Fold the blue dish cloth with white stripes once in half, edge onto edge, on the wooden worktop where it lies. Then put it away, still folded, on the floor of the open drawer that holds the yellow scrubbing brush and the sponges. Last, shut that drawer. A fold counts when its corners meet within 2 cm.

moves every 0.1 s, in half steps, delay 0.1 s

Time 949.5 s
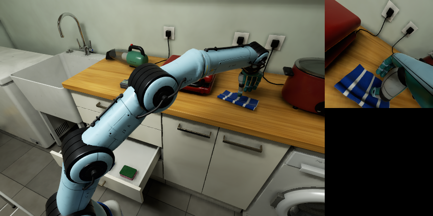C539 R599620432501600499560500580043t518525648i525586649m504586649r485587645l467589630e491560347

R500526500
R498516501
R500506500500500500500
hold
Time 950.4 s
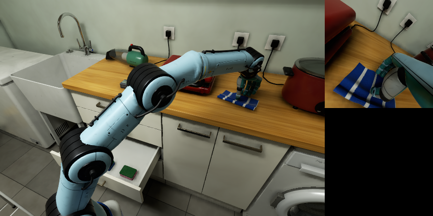C539 R598624432500600500564500577043t518525648i525586649m504586649r485587645l467589630e491560347

R496506495
R499510498
R500512500
R500512500
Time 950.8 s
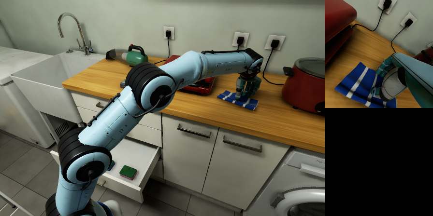C539 R598625431500600500564500577043t518525648i525586649m504586649r485587645l467589630e490559347

R500512500
R499516498m501500500
R500500500
hold
R500500500
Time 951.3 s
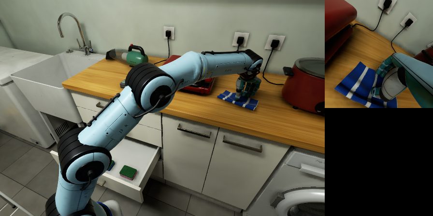C539 R598625431500600500564500577043t518525648i525586649m505586649r485587645l467589630e490560347

Ri501500500
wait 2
Rt500503500i500496500m500497500r500497500l500497500
R500504500t500504500i499494500m500495500r500495500l500495500
Rt500504500r500495500l500495500
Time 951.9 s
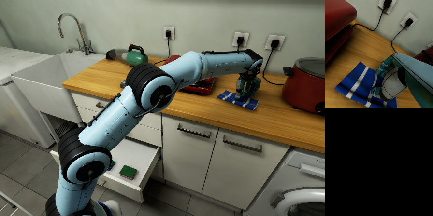C539 R598625431500600500564500577037t518528648i525583649m505583649r485584645l467586630e490559347

R499506498t500504500i500494500m500495500r500495500l500495500
Rt500504500i500494500m500495500r500495500l500495500
R499508498i500494500m500495500r500495500l500495500
Rt500504500i500494500m500495500r500495500l500495500
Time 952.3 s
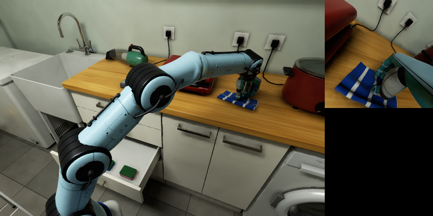C539 R598626431500600500564500576026t518532648i525576649m505577649r485578645l467579630e490559347

Rt500504500i500494500m500495500r500495500l500495500
Rt500504500i500494500m500495500r500495500l500495500
Rt499504500i500494500m500495500r500495500l500495500
R497510499t499504500i500493500m500495500r500495500l500495500
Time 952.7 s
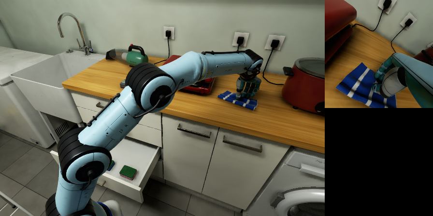C539 R598625431500600500564499576015t518537648i525569650m505571649r485571645l467573630e490559347

Rt500505500i500493499m500495500r500495500l500495500
Rt500505500i500493499m499495500r500495500l501495500
R500508500t500505500i500494500m499495500r500495500l501494500
R500508500t500505500i500495500m500495500r500495500l500495500
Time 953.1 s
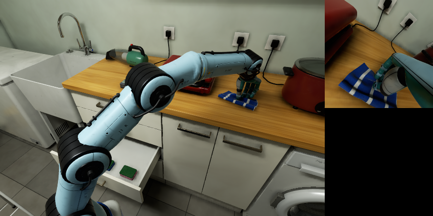C539 R598626431500600500564500576003t518541648i525561649m504564649r485565645l467566630e490559347

Rt500506500i500496499m500495500r500495500l500495500
Rt500508499m500495500r500495500l500496500
R500510500t500505499m500499500r500496500
Rt501511497i499495498m500498499
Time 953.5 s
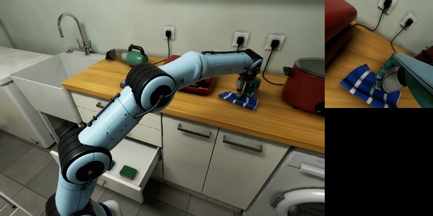C539 R598625431500600500564500577000t518543649i525559649m504559649r485559645l467560630e490559347

Rt501518494i499491497m501497498
R500508500t502522493i499489496m501496498
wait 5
R500498500
R498486496
R495472494
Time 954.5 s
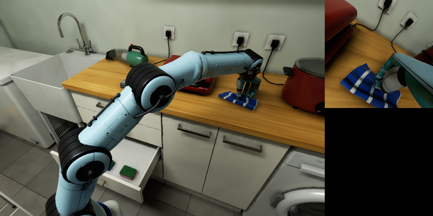C539 R598625431500600499564501577000t518544649i526560649m505558649r485558645l467560630e490559347

R493460490
R490458487
R489464485
R490476489
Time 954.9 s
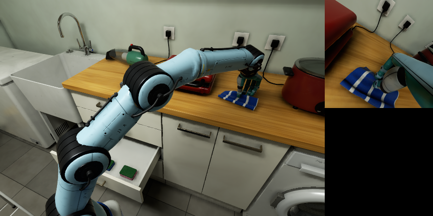C539 R597620429500600500564500577000t518544649i526560649m505558648r485558645l467560630e488557345

R495488494
hold
hold
hold
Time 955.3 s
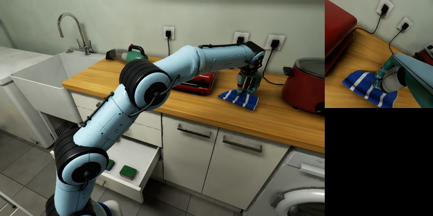C539 R596617428500600500564500577000t518544649i526560649m505558648r485558645l467560630e487556344

hold
hold
hold
hold
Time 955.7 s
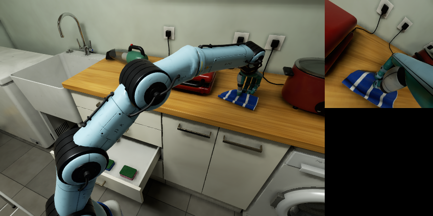C539 R596617428500600500564500577000t518544649i526560649m505558648r485558645l467560630e487556344

R494486492503500496500
R486474484506500495500
R480462476511500490500
R479458474511500490500
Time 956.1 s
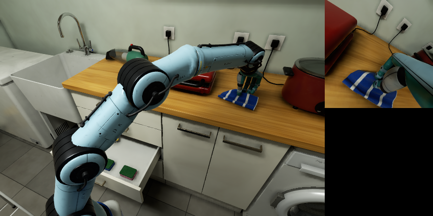C539 R594615427502600502564497577000t518544649i526560649m505558648r485558645l467560630e484553341

R478456473513500490500
R478456473511500490500
R476458472511500490500
R476456474512500492500
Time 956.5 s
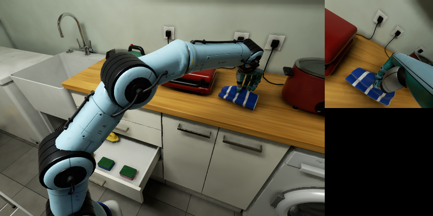C539 R591607423508599509564488576000t518544649i526560649m505558648r485558645l467560630e476547335

R476458474511500490500
R478458473511500490500
R478460473511500490500
R482466475510500493500
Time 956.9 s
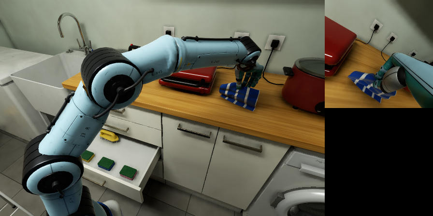C539 R587600418514598516563479575000t518544649i526560649m505558649r485558645l467560630e468543329

R485476483
R492488493504500498500
hold
hold
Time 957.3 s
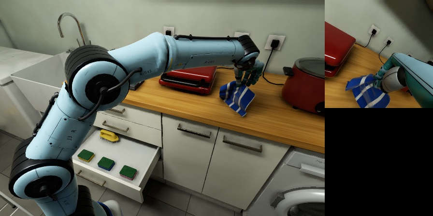C539 R585596416516597519562475574000t518544649i526560649m505558649r485558645l467560630e465541327

hold
hold
hold
hold
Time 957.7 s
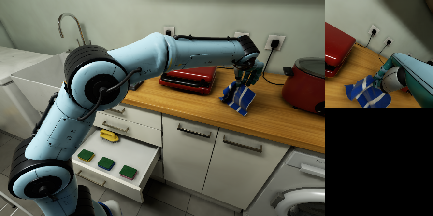C539 R585596416516597520562474574000t518544649i526560649m505558649r485558645l467560630e465541327

hold
hold
hold
hold
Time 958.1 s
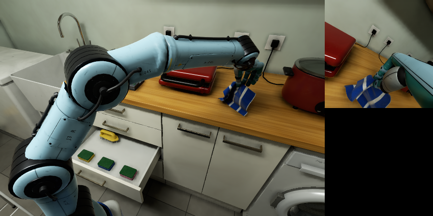C539 R585596416516597520562474574000t518544649i526560649m505558649r485558645l467560630e465541327

hold
R503500501
R510502511
R519504522496500502500
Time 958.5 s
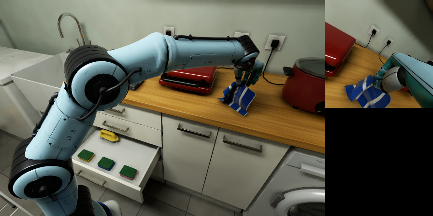C539 R585596416516597520562474574000t518544649i526560649m505558649r485558645l467560630e466542327

R528508536495500503500
R535510541494500505500
R536512543494500505500
R537514542495500504500
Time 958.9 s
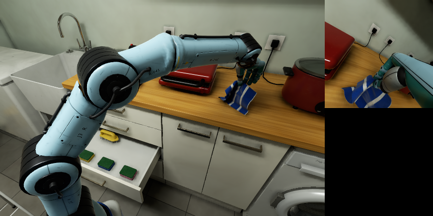C539 R590598422514598517563478575000t518544649i526560649m505558649r485558645l467560630e473545333

R536514543495500504500
R536518543495500504500
R533522542494500505500
R532528540494500505500
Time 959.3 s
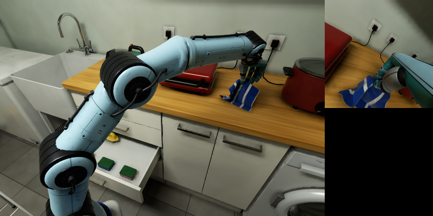C539 R596601429511598513563483575000t518544649i526560649m505558649r485558645l467560630e482551340

R533532537494500505500
R532534536495500504500
R530534536495500504500
R528536536494500505500
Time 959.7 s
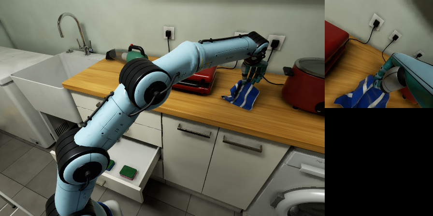C539 R602606435508599509564488576000t518544649i526560649m505558649r485558645l467560630e490558346

R527534534494500505500
R525530530495500504500
R518520520496500502500
hold
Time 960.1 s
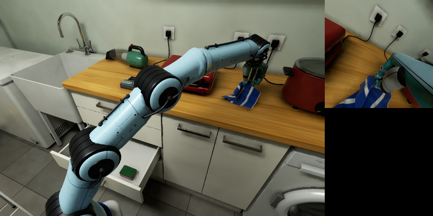C539 R606612441505600506564492576000t518544649i526560649m505558649r485558645l467560630e497565352

hold
hold
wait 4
R503510505498500501500
R506520508497500504500
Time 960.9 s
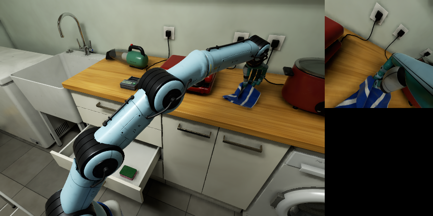C539 R607613441505600505564493576000t518544649i526560649m505558648r485558645l467560630e498566353

R510532513495500504500
R513536514494500505500
R514536516494500505500
R511540515494500505500
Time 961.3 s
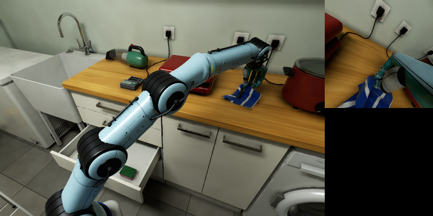C539 R609618443502600502564497577000t518544649i526560649m505558648r485558645l467560630e502572356

R510534511
R506528508
R505524506
R503522505
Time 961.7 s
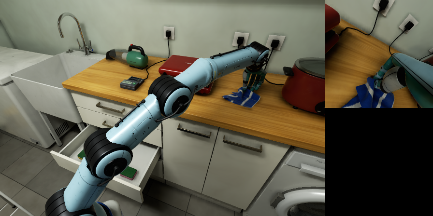C539 R610623445500600500564500577000t518544649i526560649m505558648r485558645l467560630e504575358

R501516502
R500508500
hold
hold
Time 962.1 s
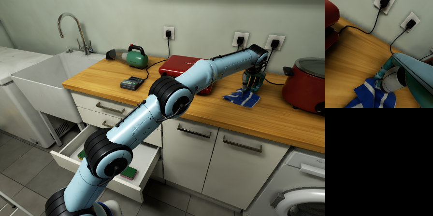C539 R610625446501600500564500577000t518544649i526560649m505558649r485558645l467560630e504576358

Rt501517494i499492497m500500499r500502500l499502500
Rt501502498i499506501m499512501r500509500l497511501
Rt500484500i499520501m499519501r499522502l499524501
Rt500479500i499525501m500523501r500524500l500522500
Rt500480500i500525499m500514500r501516499
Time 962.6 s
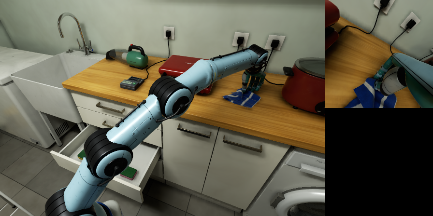C539 R610625446501600500564499577025t518532649i525573650m505577649r484578646l465582631e504576358

Ri500518498m500511500r501510499l502509499
Rt500495499i500514497
Ri500506499
Ri500498501
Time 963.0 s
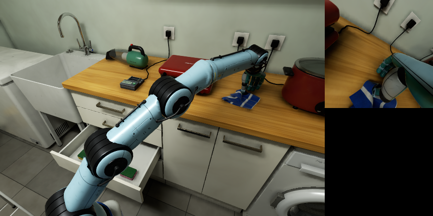C539 R610626446500600500564500577049t518523647i525593648m505587649r485588645l467590630e504576359

Rt500501500i500501501m500499500l500499500
Rt501507500i500499501r500498500l500497500
Rt501513499i500497500m500497499
Rt501515498i500494500m500496499
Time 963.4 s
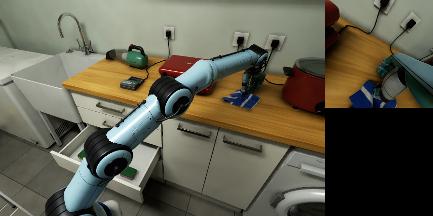C539 R610626446500600500564500577042t518529647i525591649m505586649r485586645l467588630e504576358

Rr500498500l500498500
R500502500t499489502m500504501r500502500l500503500
Rt499486502r500503500
R500502500498500501500
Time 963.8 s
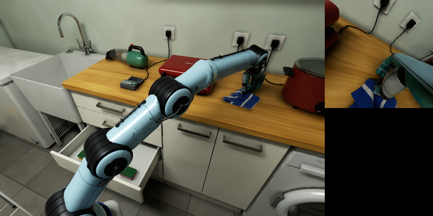C539 R610626446501600500564499577040t518529647i525587649m505587649r485587645l467590630e504576358

Rt500493500m500501500
Rt500495501i500501501
hold
hold
Ri501501500
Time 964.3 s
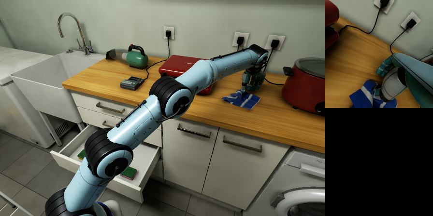C539 R610626446500600500564500577047t518523648i526588649m505588649r485588645l467590630e504576359

hold
Ri501502500
hold
Rt501500500
Ri500501500
hold
Ri499501500
Rt501501500
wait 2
R500488500
R500474500
R499456498
R495444494500498500500t499500500i500499500
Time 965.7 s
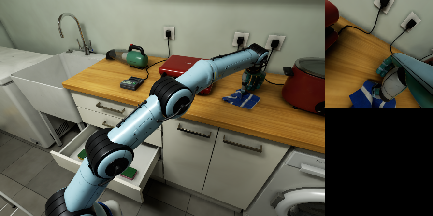C539 R610623446500600500564500577047t519523648i525588649m505588649r485588645l467590630e505576359

R488434479500494500500
R478424464500490500500
R469416444500484500500
R461410432500480500500
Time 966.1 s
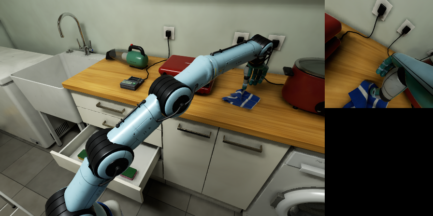C539 R608612442500600500561500579046t518523648i525587649m505588649r485588645l467590630e502571355

R460412428500480500500
R460420435501480502500
R467434445501484502500
R476450458501488502500
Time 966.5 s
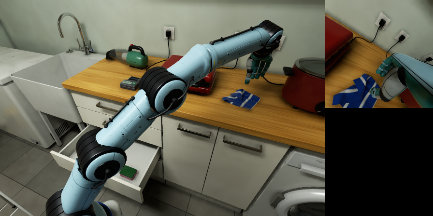C539 R602598430501600500552499586046t518523648i525587649m505588649r485588645l467590630e497561347

R485470474
R494486487498496501500
hold
R500500500
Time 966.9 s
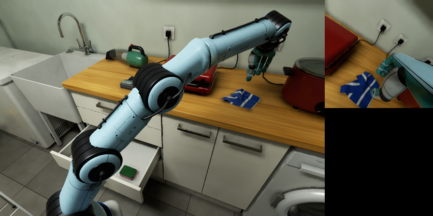C539 R599592426500600500548500588046t518523648i525587649m505588649r485588645l467590630e496559345

hold
hold
R493518503498490492500t500497500i500503500m500503500r500503500l500503500
R486536507497478484500t500494500i500507500m500507500r500507500l500507500
R480552509495470476500t500491500i500509500m500509500r500509500l500508500
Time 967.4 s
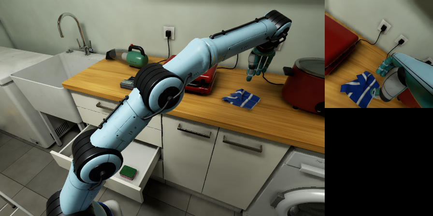C539 R599594426503600499545499589049t518522648i525589649m505590649r485590645l467592630e494558344

R478554510494468474500r500506500l500506500
R478556510494466474500
R479558512494466474500
R481558511494466474500
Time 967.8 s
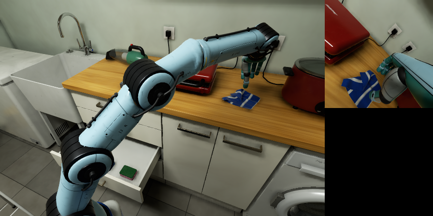C539 R596603428518598498526497596065t518514648i525597649m505597649r485597645l467600630e488555343

R480558509494468474500
R484558508497474479500
R488558503498482486500
R495554503498490492500
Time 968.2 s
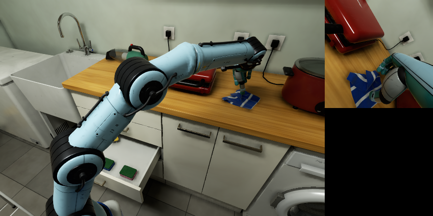C539 R593613430532595500508498600065t518514648i525597649m505597649r485598645l467600630e484554342

R498544501
R498528501
hold
hold
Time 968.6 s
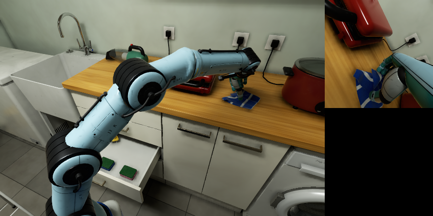C539 R593621430534594500505498600065t518514648i525597649m505597649r485598645l467600630e484554342

hold
R498508496500498500500
R499516494500496500500
R498520492500494500500
R497518493503494501500
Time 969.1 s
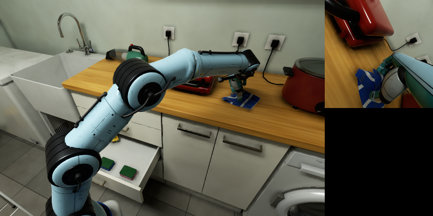C539 R593622430535594500504498600065t518514648i525597649m505597649r485598645l467600630e484555342

R497512495
hold
R500502500500498500500
hold
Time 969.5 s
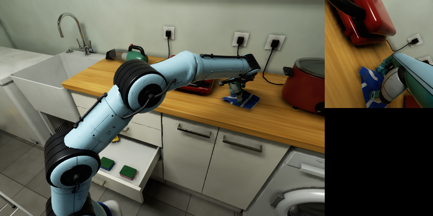C539 R593624429534594502502497600065t518514648i525597649m505597649r485598645l467600630e485555341

hold
hold
R500502500
R500506500
R500510500
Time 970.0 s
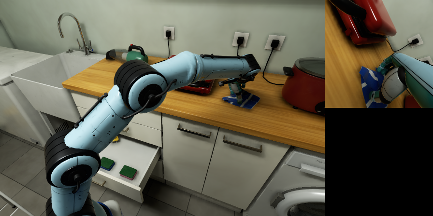C539 R593625429534594502501497600065t518514648i525597649m505597649r485598645l467600630e485555341

R499512498
R499510498
R500514500
R500500500t501500500i501500500
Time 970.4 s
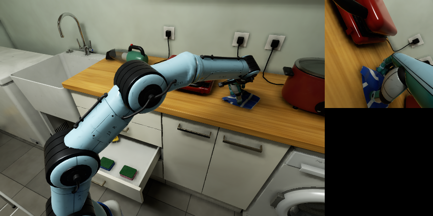C539 R592625429535594502501497600065t517514648i524597649m505597649r485598645l467600630e485555341

hold
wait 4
Rt500497500i501503500m500503500r500503500l500503500
R499502503t500492500i501507500m500506500r500507500l501505500
R499504507t500489500i500512500m500509500r500509500l500508499
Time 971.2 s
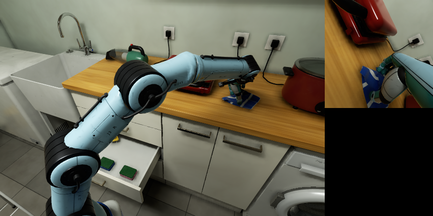C539 R593625429534594502501497600071t518511648i526600649m505600649r485601645l467604630e485555341

R500504509t500489500i500515499m500510500r500510500l500509497
R500504509t501489500i500517499m500511500r500510500l500509497
R502504508t501486499i500512499m500511500r500511500l500508496
R502504508t502484498i500506500m500510500r500511500l499509496
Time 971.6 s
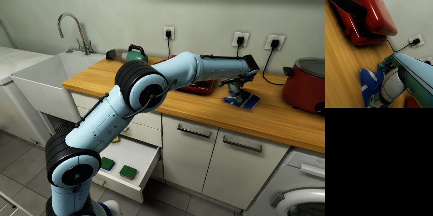C539 R592626431534594502501498600103t517497648i525620648m504614649r485615645l467614627e485556342

R502504508500502500500t502484496i500504500m500510500r500509500l499509496
R502502508t502488496r500507500
R500502509t502493497i500502500
R500504509t500502501
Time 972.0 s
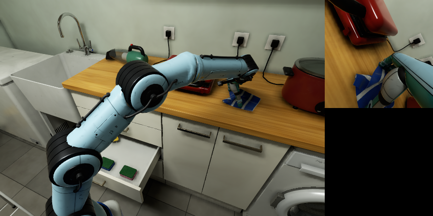C539 R593626432534594502502498600114t519480644i525625648m504624649r485625645l466622623e486556343

R500504509t499506503
R500504509t499507503
R500506509
R500506509498500501500t500504502
